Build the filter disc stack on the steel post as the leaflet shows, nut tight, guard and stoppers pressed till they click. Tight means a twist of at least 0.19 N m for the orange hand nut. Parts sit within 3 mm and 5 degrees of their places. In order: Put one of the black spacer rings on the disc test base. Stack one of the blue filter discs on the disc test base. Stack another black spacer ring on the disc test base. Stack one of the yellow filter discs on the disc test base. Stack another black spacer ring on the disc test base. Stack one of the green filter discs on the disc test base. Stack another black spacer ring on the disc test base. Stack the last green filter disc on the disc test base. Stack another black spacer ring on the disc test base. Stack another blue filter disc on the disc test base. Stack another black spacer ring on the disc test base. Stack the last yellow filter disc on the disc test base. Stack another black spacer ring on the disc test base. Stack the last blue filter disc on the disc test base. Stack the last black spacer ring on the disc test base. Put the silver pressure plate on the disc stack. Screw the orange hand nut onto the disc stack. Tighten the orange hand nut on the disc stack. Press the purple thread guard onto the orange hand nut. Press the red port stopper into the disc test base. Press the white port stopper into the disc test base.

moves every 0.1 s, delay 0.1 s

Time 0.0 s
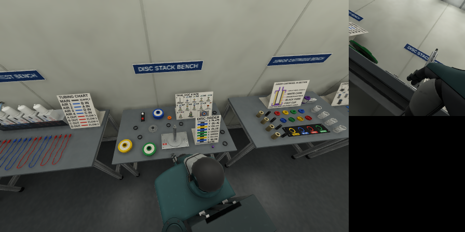C552 R496783339461554575485416553096t515488623i521606624m504606625e515693308

hold
Rm500498500
Ri498500500m500481499
Ri496500500m500456485
Ri495500500m501446462
Rm502456456
Ri498500500m502465463
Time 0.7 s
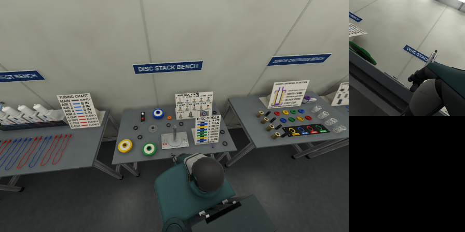C552 R496782340461552576485415551086t515488623i517605624m505573610e514693309

Rm501488480
Rm501498493
Rm500499495
R493498498498497500500
R482495495495492499500
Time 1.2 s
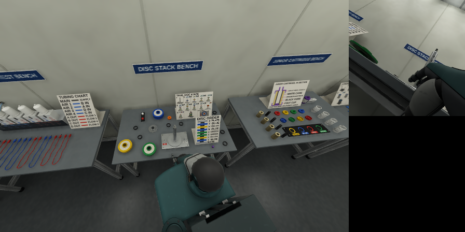C552 R496783339461554574485417553072t515488623i516606624m506544576e515693308

R472490492493488498500
R465485490491486498500
R461481489490485499500
R459478489489485500500
R458474491488487501500
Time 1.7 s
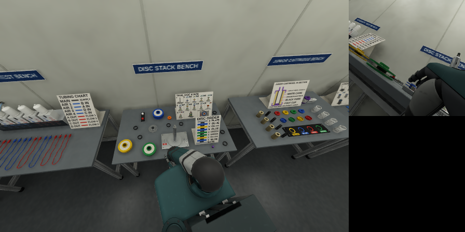C552 R477775333447567552469427561071t515488623i516606624m506543575e495681319

R458470493488489503500
R460465495487491505500
R463461497486494507500
R467458498485496507500
R469456497485497505500
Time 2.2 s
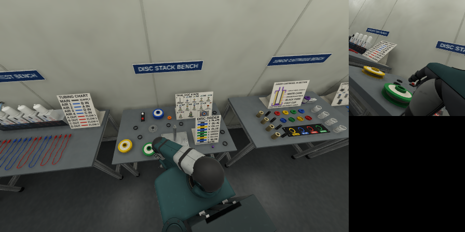C552 R459759330436571529465439571071t515488623i516606624m506543575e478663324

R471455496484497503500
R472455495484498501500
R473454494483498498500
R474454493483498496500
R474452492483499494500
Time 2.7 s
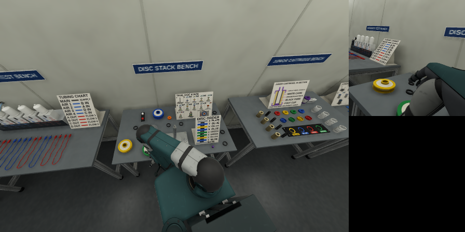C552 R443733326435576502462465586071t515488623i516606624m506543575e460624324

R475453491484499494500
R475453490484500494500
R475454490485501495500
R477458490487501496500
R481466492489502498500
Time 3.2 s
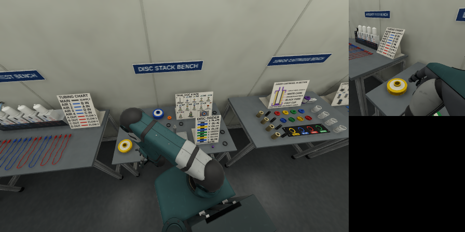C552 R431709321443580481460494592071t515488623i516606624m506543575e461585314

R487478495493502499500
R494490497
hold
hold
R500500500500500500500
B500500495
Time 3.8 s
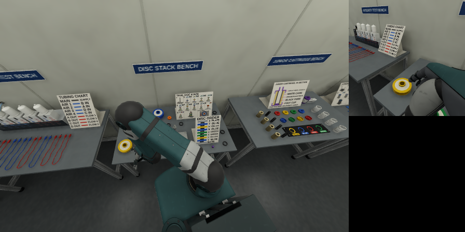C552 R428704319443579476462500592071t515488623i516606624m506543575e463577311

B500500484
B500500467
R500500502 B500500452
B500500439
R501500501 B500500432
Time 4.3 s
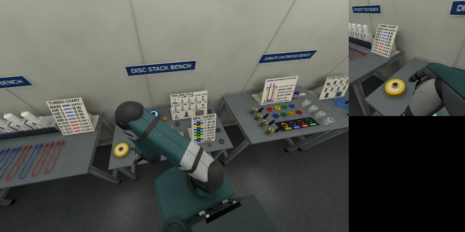C552 R428704320443579477462500592071t515488623i516606624m506543575e464576313

B500500428
B500500429
B500500433
B500500442
B500500455
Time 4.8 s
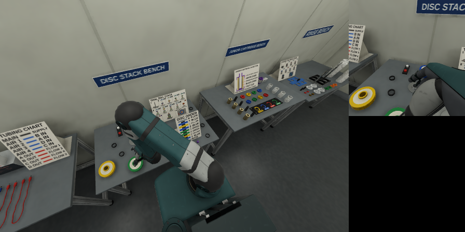C552 R428704319443579476462500592071t515488623i516606624m506543575e464577312

B500500472
R500500499 B501500488
R499500499 B507500495
B518500494
B531500488
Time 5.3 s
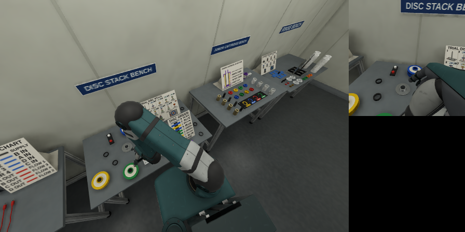C552 R427704320443579477462500592071t515488623i516606624m506543575e462577314

B542499483
B553499477
R500500501 B560499476
B564499474
B566498472
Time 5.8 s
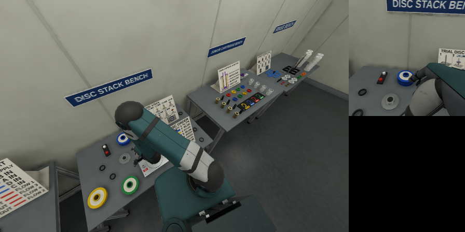C552 R428704320443579476462500592071t515488623i516606624m506543575e462577315

B565498472
B561498475
B554499479
B545499483
R501499498 B534499486
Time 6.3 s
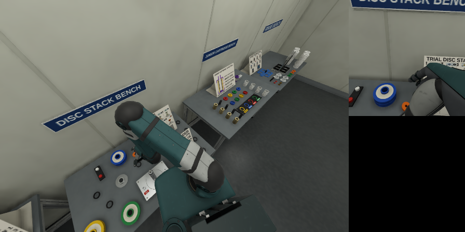C552 R428704319443579476462500592071t515488623i516606624m506543575e463577312

B522500491
hold
hold
hold
hold
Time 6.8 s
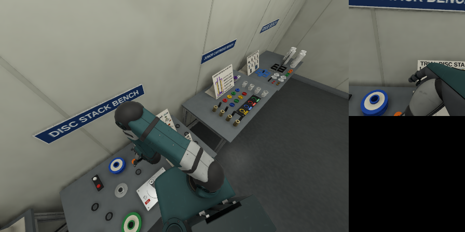C552 R428704319443579476462500592071t515488623i516606624m506543575e463576311

hold
hold
hold
hold
hold
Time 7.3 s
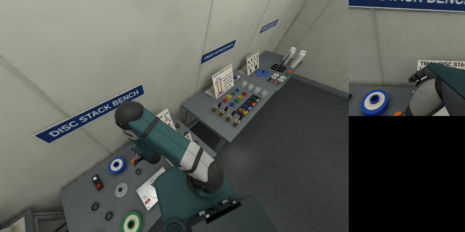C552 R428704319443579476462500592071t515488623i516606624m506543575e463576311

R500503500t500501500i500499500
R500517499t500505501i500495501
R500533497500499500500t500509501i500491501
R499545496t500508501i500491501
R499551496500499500500t500510500i500489499
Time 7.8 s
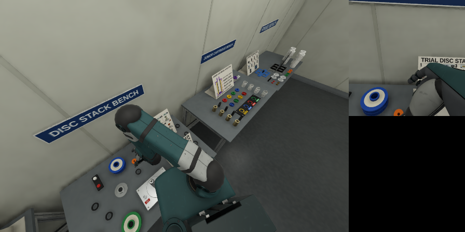C552 R427713318443579476461500592060t515495624i516598625m506543575e458589313

R500553496500499500500t500511495i499489493
R501553496500499500500t500512489
R501553496500499500500t500507491i500496492
R500552496500499500500t499503494i500496492
R500553496500499500500t499502499i500498500
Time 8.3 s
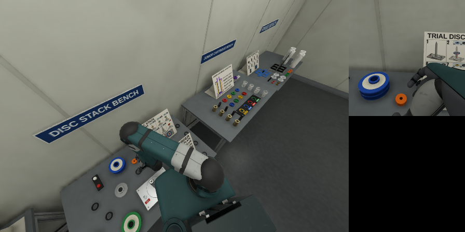C552 R427741316444579475459500591038t516511615i515584616m506543575e453618313

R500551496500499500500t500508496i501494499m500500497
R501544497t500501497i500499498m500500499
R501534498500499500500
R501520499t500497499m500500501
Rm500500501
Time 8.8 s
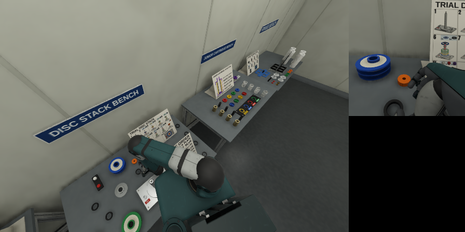C552 R427764314444579474458500591033t515513611i515581612m506543573e455638310

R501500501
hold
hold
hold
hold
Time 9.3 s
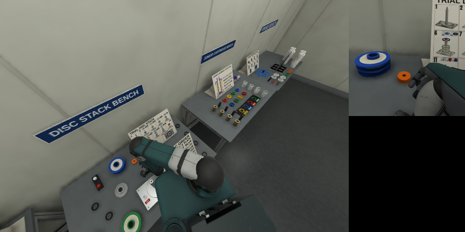C552 R427764314444579474458500591034t515513611i515581612m506543574e455638310

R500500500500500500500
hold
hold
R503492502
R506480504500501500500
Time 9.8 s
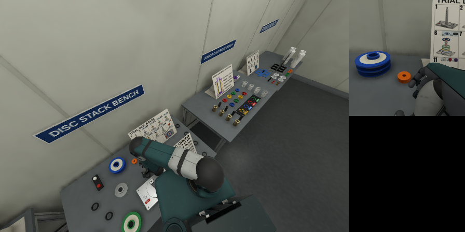C552 R427764314444579474458500591034t515513611i515581612m506543574e455637311

R510469505500502500500
R513462506500503500500
R514459506500503500500
R514459506500503500500
R513464505500503500500
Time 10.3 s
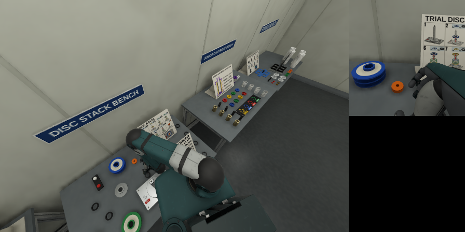C552 R433746317443579477462500592034t515513611i515581612m506543574e455620316

R510470504500503500500
R506481502
R502492500
hold
R500500500
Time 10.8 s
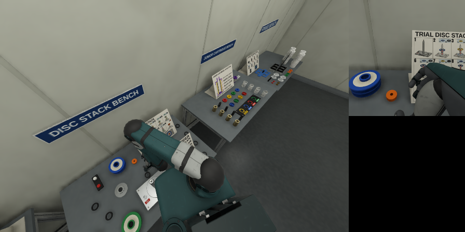C552 R437735319443579478465500594034t515513611i515581612m506543574e456612318

hold
R504492506500501498500
R510480515501502494500
R516470524502502491500
R519464529502502488500
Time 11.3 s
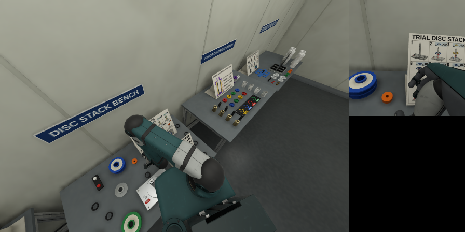C552 R441728324448583481467501594034t515513611i515581612m506543574e460601322

R520461531501502487500
R521461532500502487500
R521461532500502488500
R521461532499501488500
R521461533498501488500
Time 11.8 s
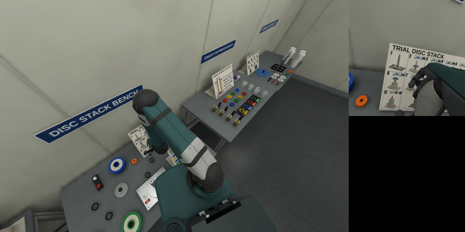C552 R452709340467593483471508595034t515513611i515581612m506543574e478571326

R521461533498501488500
R520464530497500489500
R517470526497500491500
R511481518498500494500
R505491509
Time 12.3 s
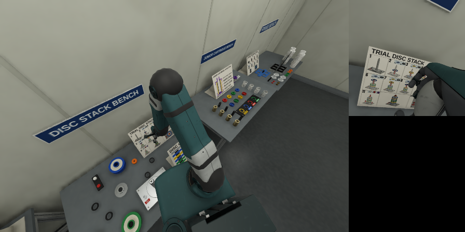C552 R460692354482596478473516595034t515513611i515581612m506543574e495553321

hold
hold
hold
hold
B500500501
B500500508
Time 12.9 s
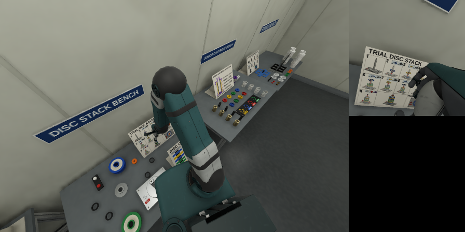C552 R461692354483596478473517595034t515513611i515581612m506543574e495552320

B500500520
B500500534
R499500499 B500500546
B500500557
R499500500501499500500 B500500566
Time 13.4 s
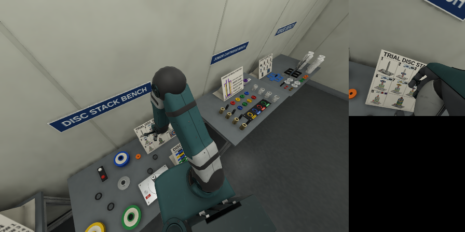C552 R461692354483596478473517595034t515513611i515581612m506543574e495552320

R500500500 B500500572
R500500499500500500500 B500500577
B500500579
B500500579
B499500575
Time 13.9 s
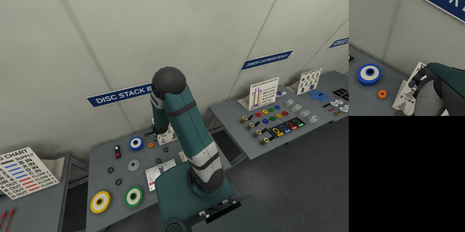C552 R461692354483596478473516595034t515513611i515581612m506543574e495552320

B499500569
B500500562
B500500552
R500500501 B500500541
R501500501 B500500528
